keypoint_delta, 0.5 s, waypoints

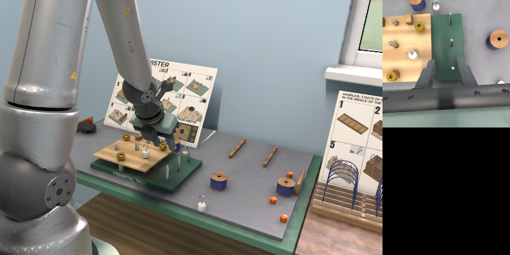R -55 394 846, 22 83 51, 91 1 -42, 38. Base. Camera 539, 2 38 93, 100 -5 0

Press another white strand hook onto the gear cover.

R608486460458539403457538400 B500500500
